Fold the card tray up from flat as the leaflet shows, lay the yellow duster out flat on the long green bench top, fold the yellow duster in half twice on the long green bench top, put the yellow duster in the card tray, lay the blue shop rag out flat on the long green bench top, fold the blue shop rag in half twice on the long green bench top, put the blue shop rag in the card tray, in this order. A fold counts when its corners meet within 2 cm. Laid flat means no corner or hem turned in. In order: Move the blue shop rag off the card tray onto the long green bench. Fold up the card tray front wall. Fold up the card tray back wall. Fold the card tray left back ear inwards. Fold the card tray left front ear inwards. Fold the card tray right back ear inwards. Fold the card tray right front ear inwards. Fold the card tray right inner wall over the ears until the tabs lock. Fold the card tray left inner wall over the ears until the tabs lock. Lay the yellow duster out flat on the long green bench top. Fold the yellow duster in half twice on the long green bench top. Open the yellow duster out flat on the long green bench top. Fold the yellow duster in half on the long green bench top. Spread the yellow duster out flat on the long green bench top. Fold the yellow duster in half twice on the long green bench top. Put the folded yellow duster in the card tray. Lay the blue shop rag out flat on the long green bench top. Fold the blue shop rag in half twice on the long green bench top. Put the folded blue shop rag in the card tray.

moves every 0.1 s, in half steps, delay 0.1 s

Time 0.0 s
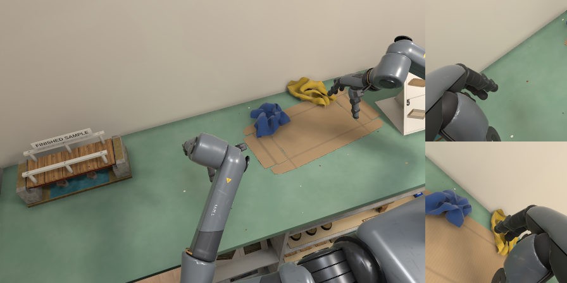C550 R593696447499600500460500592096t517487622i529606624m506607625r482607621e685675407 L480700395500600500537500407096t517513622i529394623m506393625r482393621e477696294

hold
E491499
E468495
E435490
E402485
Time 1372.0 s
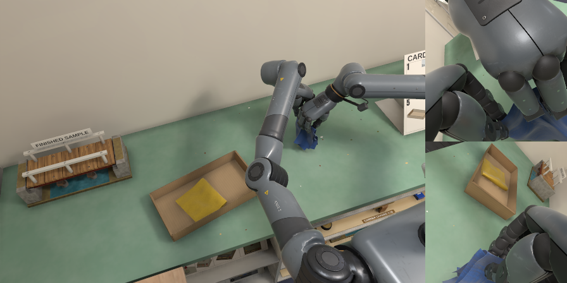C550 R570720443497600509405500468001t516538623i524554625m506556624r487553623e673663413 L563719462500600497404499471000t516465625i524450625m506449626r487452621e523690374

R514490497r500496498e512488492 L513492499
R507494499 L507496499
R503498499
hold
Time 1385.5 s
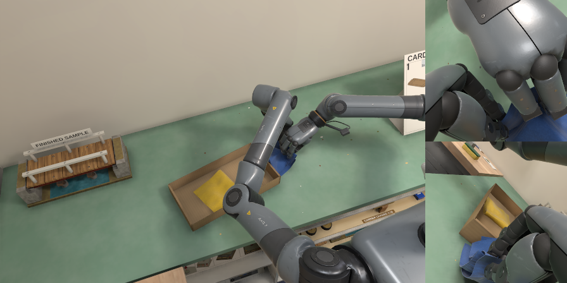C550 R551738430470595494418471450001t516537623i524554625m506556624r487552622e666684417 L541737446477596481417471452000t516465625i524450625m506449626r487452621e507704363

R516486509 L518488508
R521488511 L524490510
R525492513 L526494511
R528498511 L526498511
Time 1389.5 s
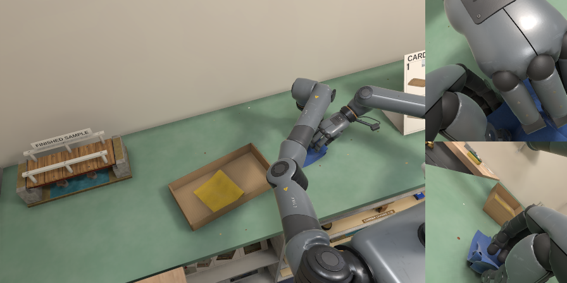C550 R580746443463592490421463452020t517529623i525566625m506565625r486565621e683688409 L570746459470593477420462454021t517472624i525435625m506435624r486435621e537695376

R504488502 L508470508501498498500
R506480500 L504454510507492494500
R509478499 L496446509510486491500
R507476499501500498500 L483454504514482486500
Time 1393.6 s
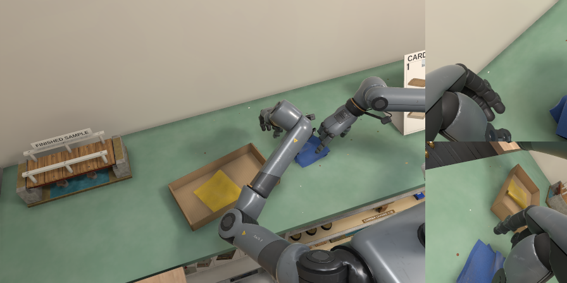C550 R584728434492599515412500453066t517490623i529602625m506544575r487540567e689670405 L538727447500600500519500402021t517472624i525435625m506435624r486435621e503718352

R486510498512498498500t500512501i499488500 L514504508504528500500e490494494
R483512499513498499500t500513500i499489500 L516504509504532500500
R481512499513498499500t500513500i499489500 L516504509504532500500
R483512499512498498500t500512500i499489500 L516504509504532500500
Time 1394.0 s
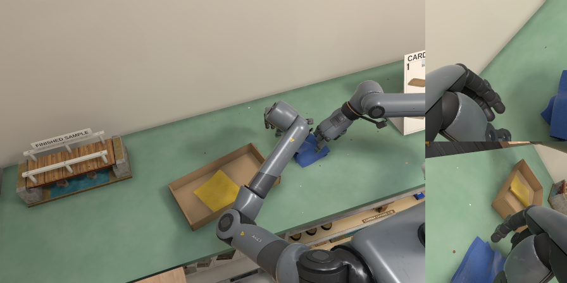C550 R581731435493597523412505452043t517505624i527586625m506544575r487540567e687671406 L541728449500600503498503400021t517472624i525435625m506435624r486435621e501717351

R483510499513498501500t500512500i499489500 L518504510504534500500
R483512499513500501500t500510500i499488500 L518502510505534498500
R484512498513500499500t500508500i500494500 L518502508503532497500
R483512499513498499500t500507500i500494500 L518504508503532499500
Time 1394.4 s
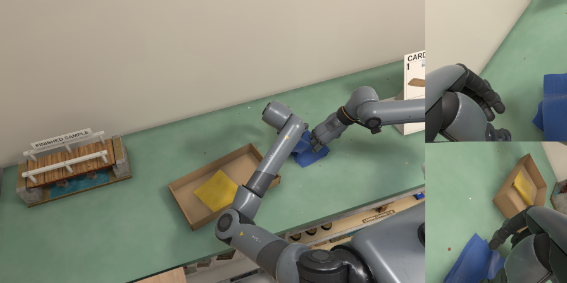C550 R577733435493595532413510452023t517519624i526572625m506544575r487540567e685672408 L545729451502600505473506404021t517472624i525435625m506435624r486435621e501716351

R481512499511498500500t500500499i500495499m500500499e488502508 L518506508504532500500
R483512499511498500500t500499500i500497500 L519508506505532498500
R486514498511498500500t500499500i500498500 L521510502503534497500
R488516497509498499500t500507500i499494499m500500499r500500499 L522512500503534497500
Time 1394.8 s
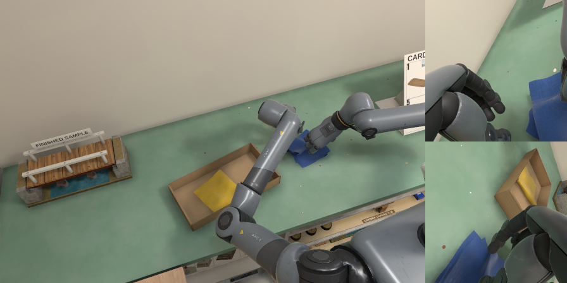C550 R573735435493592540414514452018t517521623i525568625m506544574r487540567e682673410 L549730453504600508450509414021t517472624i525435625m506435624r486435621e501716352

R489518500507500499500t500502500i500501500m500500501r500500499 L524514499504532495500
R489518500504500500500t500502500i500502500m500500501r500500501 L524516499504532495500
R491520501504500500500r500500501 L524516499504532495500
R493520501 L524514499503532497500
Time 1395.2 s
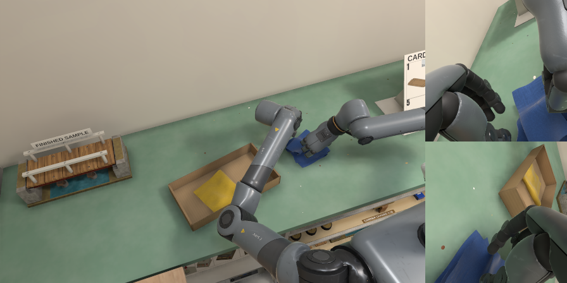C550 R571739435493590544414517452015t517524623i525568625m506544575r487540567e680676411 L555733453509599509431512429021t517472624i525435625m506435624r486435621e502715353

R494520500502500501500 L525514497503532497500
R496518500 L522520498503530497500
R497518501502500501500 L520528498502526496500
R497514501 L515528495501518498500
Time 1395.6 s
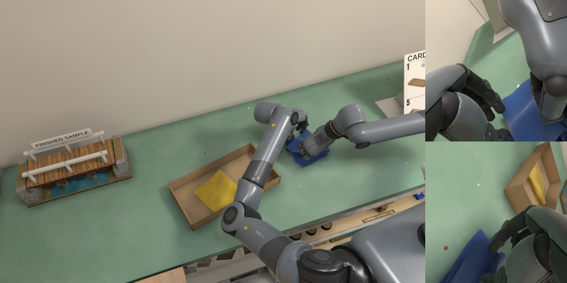C550 R569743435493589545414518452015t517524624i525568625m506544575r487540567e679678412 L560737453513599509417516447021t517472624i525435625m506435624r486435621e505715355

R497510501 L509524495501510498500
R498506499 L504518495501506498500
L501508498500502500500
hold
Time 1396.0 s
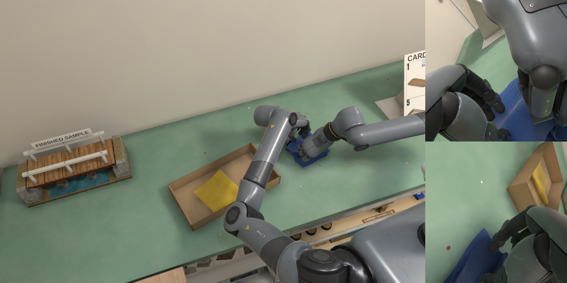C550 R569746436493589545414518453015t517524624i525568625m506544575r487540567e678680412 L562742452515599508413517454021t517472624i525435625m506435624r486435621e507716356

hold
hold
R500504500
R499508502
R499512502
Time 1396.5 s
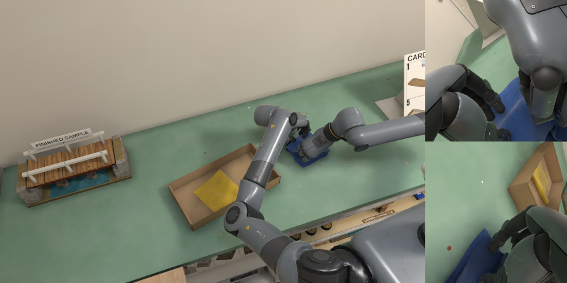C550 R569746436493589545414518453015t517524624i525568625m506544575r487540567e678680412 L562742452515599508413517453021t517472624i525435625m506435624r486435621e507716356

R500512500
R500508500
R500506500
R502506501
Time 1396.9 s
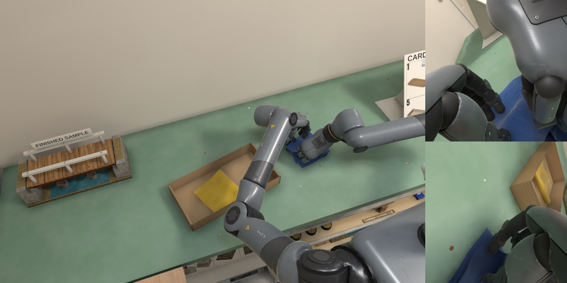C550 R569748436493589546414517452015t517524624i525568625m506544575r487540567e678681412 L562742452515599508413517453021t517472624i525435625m506435624r486435621e507716356

hold
R502504501i500502501
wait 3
Ri500503500 L501504503
L501510503
R502504501 L503516503
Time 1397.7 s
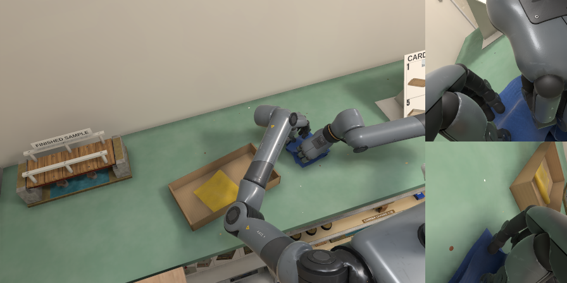C550 R569748436493589545414517452015t517524623i525567625m506544575r487540567e678681412 L562742452515599508413517453021t517472624i525435625m506435624r486435621e507716356

Ri500503501 L500518504
L500518506
L499516508500502500500
L500510506
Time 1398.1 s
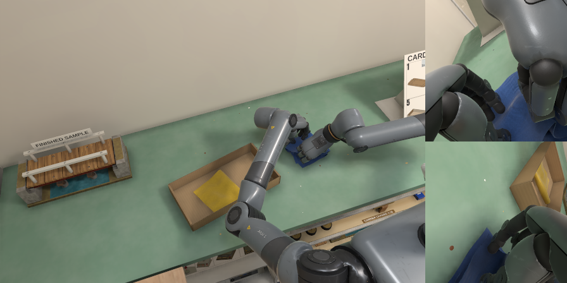C550 R569748436493589545414517452015t517524623i525568625m506544575r487540567e678681412 L562746453515599508413517453021t517472624i525435625m506435624r486435621e508717356

L498506506
hold
L499502502
Ri500503500
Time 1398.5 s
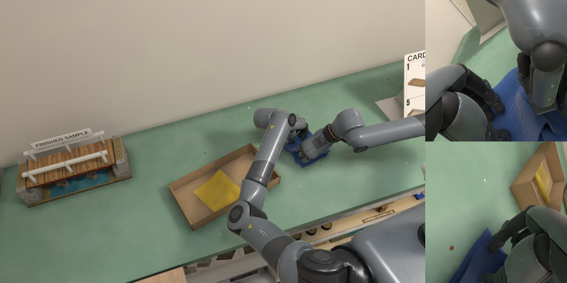C550 R569748436493589545414517452015t517524623i525568625m506544575r487540567e678681412 L562748454515599508413517454021t517472624i525435625m506435624r486435621e509717357

hold
R500502500
Ri500503501
R500504500 L500502500
L499506502
hold
L498504504
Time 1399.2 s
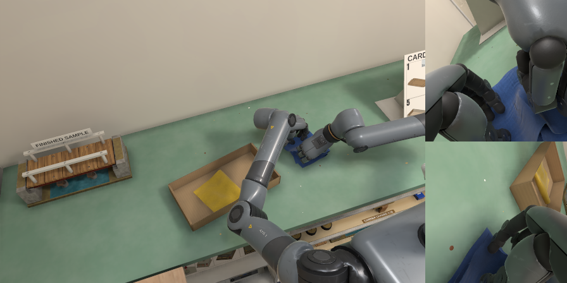C550 R569748436493589546414517452015t517524623i525568625m506544575r487540567e678681412 L562748454515599508413517454021t517472624i525435625m506435624r486435621e509717357

L498502506
L497502507
L497502512
L496502514
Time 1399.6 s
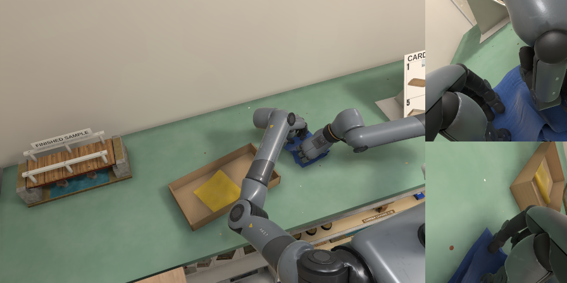C550 R569748436493589546414517453015t517524623i525568625m506544575r487540567e678681412 L561748455515599508413517454020t517471623i525435625m506435624r486435621e510717358

L497502512
L497502512
L496502514
L496500514
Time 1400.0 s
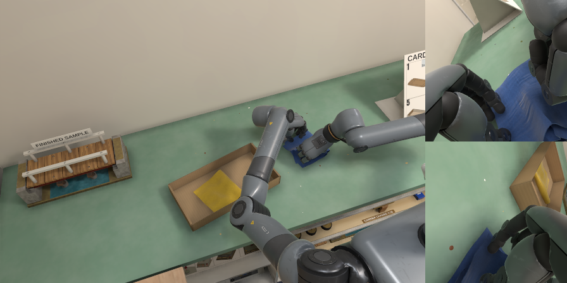C550 R569748436493589546414517453015t517524623i525568625m506544575r487540567e678681412 L561749458515599508413517454020t517471623i525435625m506435624r486435621e511715359

L498500510
L499502508t499500500
L500502506
hold
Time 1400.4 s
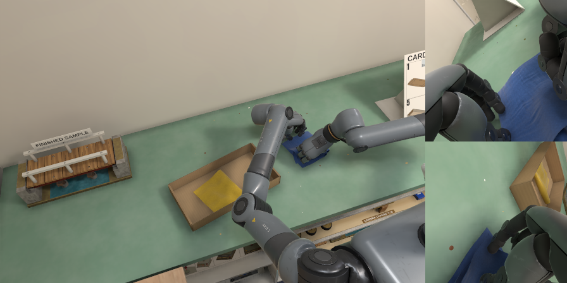C550 R569748436493589545414517452015t517524623i525568625m506544575r487540567e678681412 L560749460515599508413517454020t517471623i525435625m506435624r486435621e513714361

hold
Ri501504500
L500500500
L500494500
R501502498i500503501 L498488499
R501502498 L495488491
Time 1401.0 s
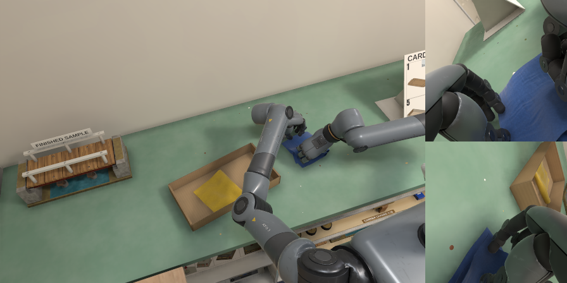C550 R569748436493589545414517452016t517524623i526569624m506544575r487540567e678681412 L560748460515599508413517454020t516471623i525435625m506435624r486435621e513714361

L492492484t501500500
R500504500 L489494480
L488498482
L494504489
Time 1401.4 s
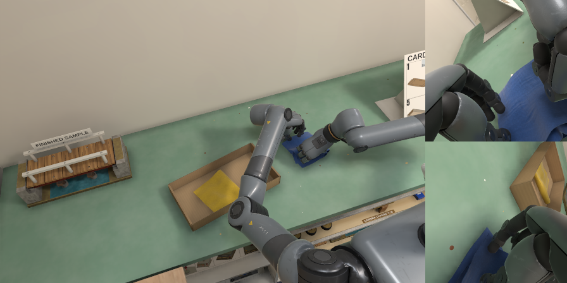C550 R569748436493589545414517452016t517524623i526569625m506544575r487540567e678681412 L558746457515599508413517454020t517471623i525435625m506435624r486435621e510715359

L495508496
hold
L500502500
hold
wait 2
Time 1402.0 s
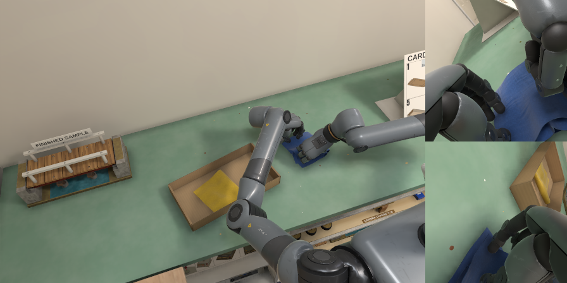C550 R569748436493589545414517452016t517524623i525569625m506544575r487540567e678681412 L558747455515599508413517454020t517471623i525435625m506435624r486435621e509716357

Ri500502501 L499504502
L499508502
L498510504
L498508504
L499506502
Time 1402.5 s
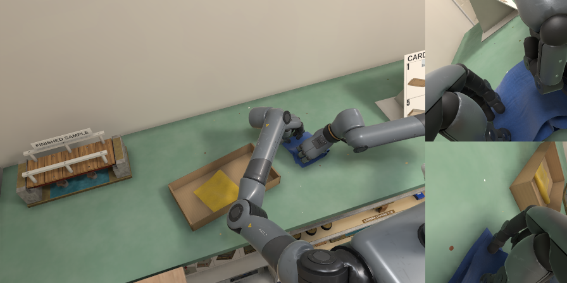C550 R569747436493589545414517452015t517524623i525568625m506544575r487540567e678681412 L558748456515599508413517454020t517471623i525435625m506435624r486435621e509716358

Lt499501500
hold
hold
Ri500503500
Lt499502501
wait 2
R500496500
R500490500
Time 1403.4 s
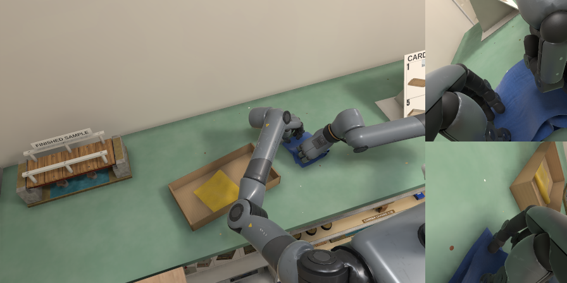C550 R569748436493589546414517453016t517524623i525569625m506544575r487540567e678681412 L558749456515599508413517454020t517471624i525435625m506435624r486435621e509716358

R492488503
R483486504i500498500
R479490504499498497500 Lt499502500
R479496504
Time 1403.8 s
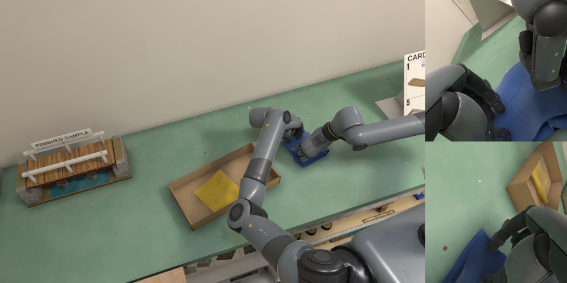C550 R567745436493589545414518453017t517524623i526571625m506544575r487540567e677680413 L558749456515599508413517454020t517471624i525435625m506435624r486435621e509716358

R482498506
R488500504
R493500501
Lt499503501
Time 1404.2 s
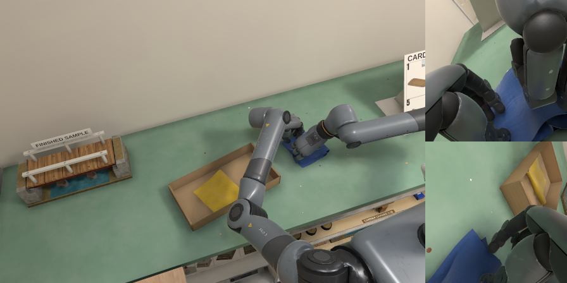C550 R564744437494589545414518452016t517524623i525569625m506544575r487540567e673681415 L558749456515599508413517454020t517471623i525435625m506435624r486435621e509716358

R500500500
hold
hold
R498504504 Lt499503500
R497508507
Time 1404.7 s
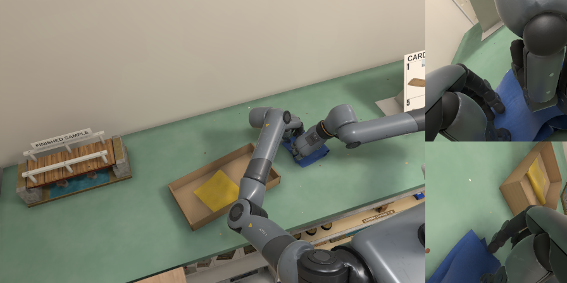C550 R563744437494589545414518452016t517524623i525569625m506544575r487540567e673681415 L558748456515599508413517454020t517471624i525435625m506435624r486435621e509716358

R497512507
R498512504
hold
hold
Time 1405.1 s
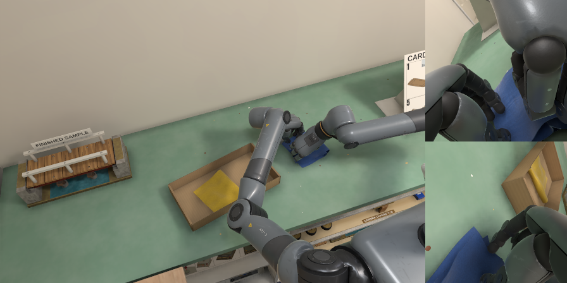C550 R563747438494589545414518452016t517524623i525569625m506544575r487540567e672682415 L558749456515599508413517454020t517472623i525435625m506435624r486435621e509716358

hold
R499500502
hold
R499504502
R500508500
R500508500
hold
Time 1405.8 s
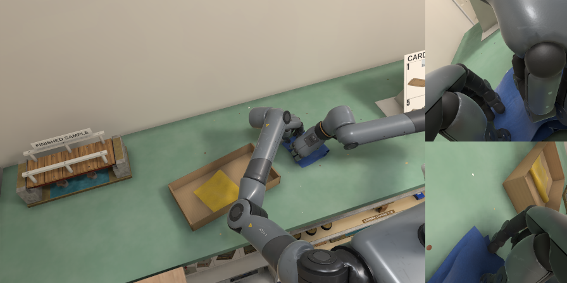C550 R563747438494589545414518452016t517524623i525569625m506544575r487540567e672683415 L558749456515599508413517454020t517472623i525435625m506435624r486435621e509716358

R500504500
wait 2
Lt500503501
R501504498
R504502495i500500499
R505502493
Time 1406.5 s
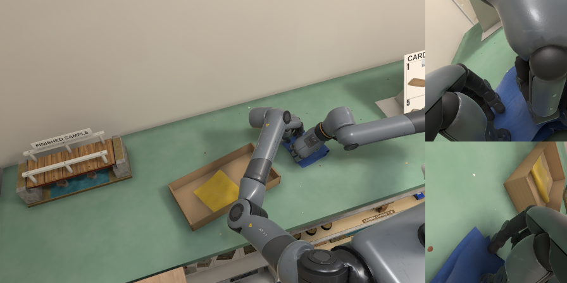C550 R563748437493589545414518452015t517524623i525568625m506544575r487540567e672683415 L558749456515599508413517454020t517471624i525435625m506435624r486435621e509716358

R506502492i500501500
R506502492
R506502490 L498504499
R506502490i500501500
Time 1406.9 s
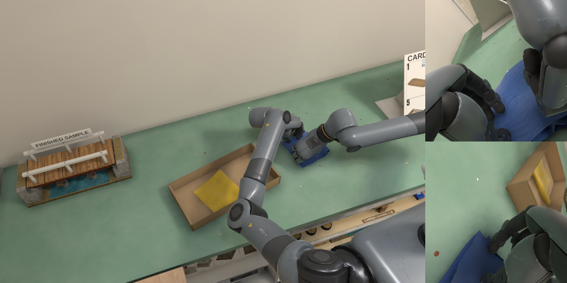C550 R564748436494589545414518452015t517524624i525568625m506544575r487540567e673683414 L558748456515599508413517454020t517472624i525435625m506435624r486435621e509716358

R508502492
R504502495
Ri500502501
R500502500
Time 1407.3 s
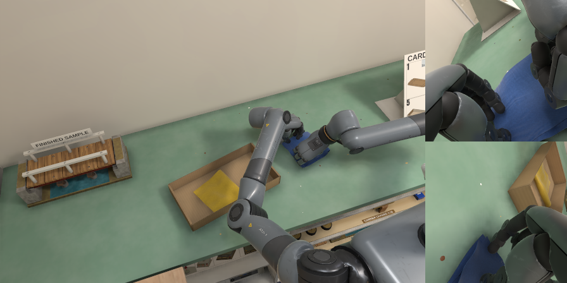C550 R565748434493589545414518452015t517524624i525568625m506544575r487540567e675683414 L558748456515599508413517454021t517472624i525435625m506435624r486435621e509716358

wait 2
R500492500 L497496501
R502482501 L497486501
R507472505499500502500 L500474500
R516466509496500505500i500499500 L502466501t500499499
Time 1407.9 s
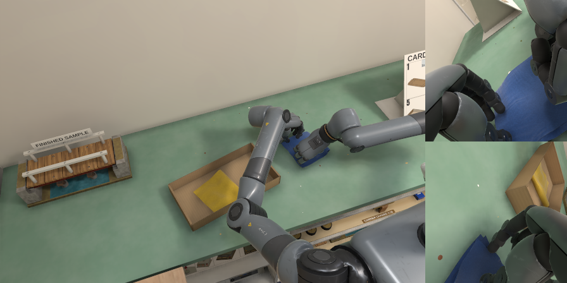C550 R566745434494589545414518452016t517524624i526570625m506544575r487540567e675682413 L557747456515599508413517454023t517474624i525435625m506435624r486435621e509715358

R525468513492500508500 L507464503499498502500t500498499
R531474515490500509500 L511466505498498506500
R534478518490500509500 L514468508497500507500
R533478520490500509500 L513470510497500507500t500499500
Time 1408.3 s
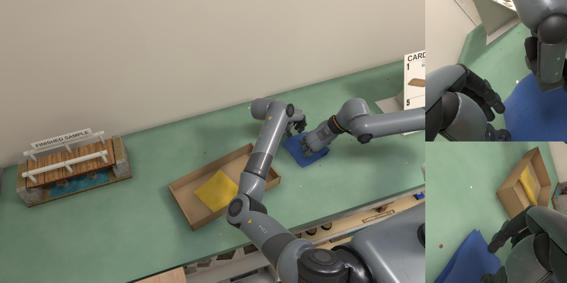C550 R571739437488591540414510451016t517524624i525569625m506544575r487540567e681677411 L559739457512599507413514453021t517472623i525435625m506435624r486435621e509712360

R529482519491500507500 L514472508495500507500
R526484515491502505500 L513474505495500507500
R521486513493502506500 L509480504498500506500
R516490509496500505500 L505486504
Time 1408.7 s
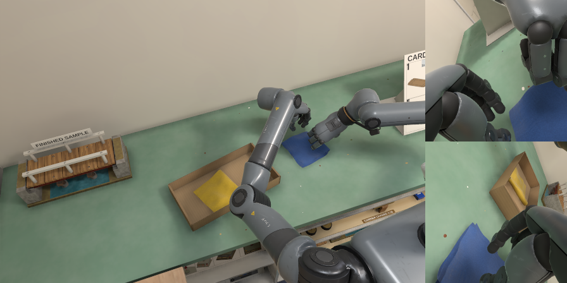C550 R577735440484593534413502451016t517524624i525569625m506544575r487540567e687674407 L562733459507600504412508453020t517471623i525435625m506435624r486435621e511707364

L503492503
R502498501
R500500500
hold
R502500501498500499500t500503500i500496500 L499500497
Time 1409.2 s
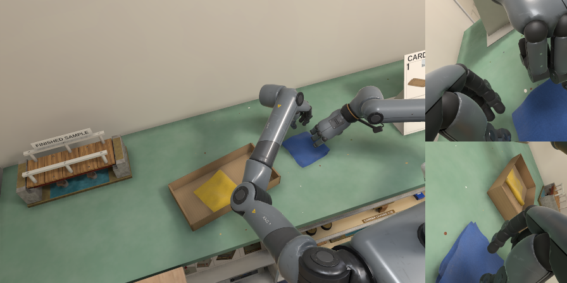C550 R579734441482593533413500451016t517524624i525569625m506544575r487540567e688674405 L562732459506600504412507453020t517471623i525435625m506435624r486435621e512706365

R509502504496500498500t500505500i500493500 L494500489502500494500
R518502508492500499500 L488500478505500489500
R530502512487500499500t500504500i500493499 L480502464510500482500
R537502515485500500500t500504500i500493499 L478502454511500479500
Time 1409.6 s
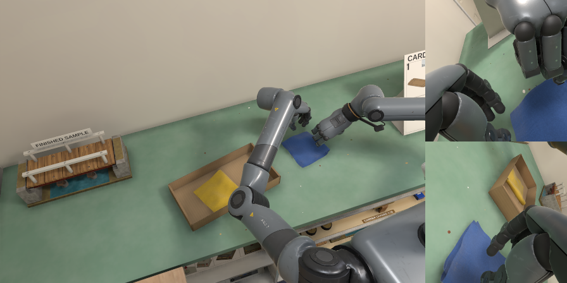C550 R581735442483594530413499451009t517528624i525563625m506544575r487540567e689674405 L561732457510599506413512453020t517471623i525435625m506435624r486435621e509708362

R541504515483500499500t500504500 L482504449511502479500
R541504515484500498500t500504500i500496500e507494494 L490508450510502482500
R539504516484500498500t500504500i500496500 L502516453505500489500
R536508517485500500500t500504500i500496500 L513522458
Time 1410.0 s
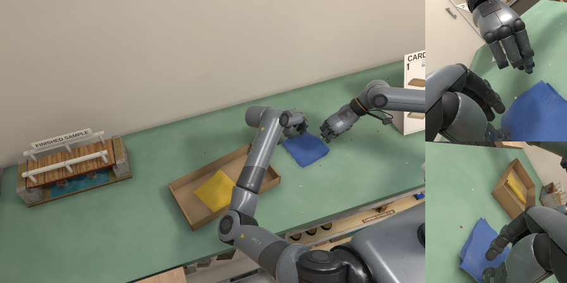C550 R589736445483597518413494451001t517532624i524556625m506544575r487540567e691673403 L558733447525596514415528455020t517471623i525435625m506435624r486435621e502719350

R526522515489498500500t500504500i500495500 L521524461
R515532511492500499500t500505500 L520526463
R505536509496500498500t500505500 L516528468
R500534506t500505500 L513530475
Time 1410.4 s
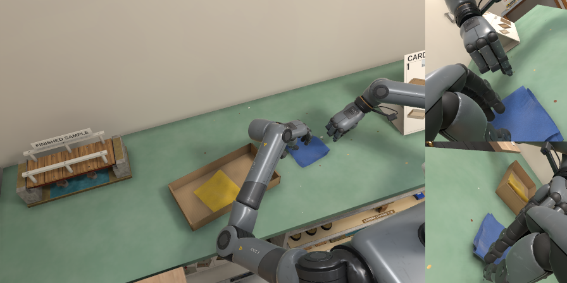C550 R595740448483598510413490452000t517537624i524552625m506544575r487540567e691676404 L561738438526595514416530455020t517471623i525435625m506435624r486435621e501725342

R498526504t500501499i500498499 L509526484
R499518502t500506497i499492497m500500499r500500498 L505520489
R499510502t501512496i499487495m500500497r500500497 L502510494
Rt502516494i499484493r500500497 L501504498
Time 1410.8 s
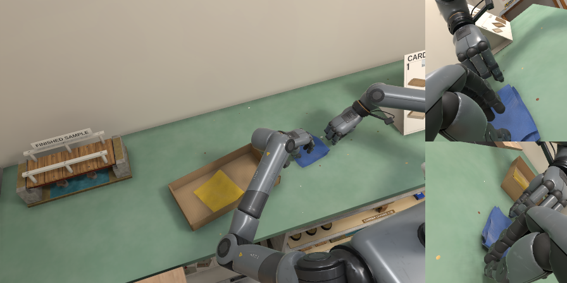C550 R595746449484598510413490451000t517539623i524551625m506544575r487540567e690678405 L563743434526595514416530455020t517471623i525435625m506435624r486435621e501728338

Rm500500497r500500497
R500500500t503514495m500500497r500500497
Rm500500497r500500497 L500500500
Rm500500497r500500497 L500504500
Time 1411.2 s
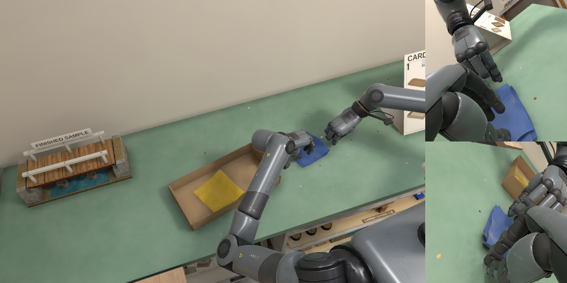C550 R595746449484598510413490452000t515541623i524549624m506544571r487540563e689679405 L563744434526595514416530455020t517471623i525435625m506435624r486435621e501728338

Rm500500497r500500497 L500510500
Rm500500497 L499512497
Rm500500497r500501498 L499512497
Rm500500497r500501498
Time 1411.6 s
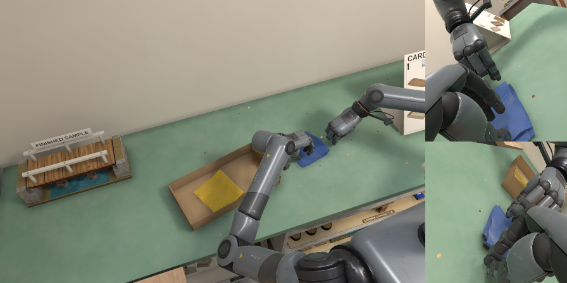C550 R595746449484598510413490452000t515541623i524549624m506544567r487540559e689679405 L563746434526595514416530455020t517471623i525435625m506435624r486435621e501729337

hold
Rm500501498r500501499 L500500500
Rr500501499
Rr500501499
Rr500501499 L500504500
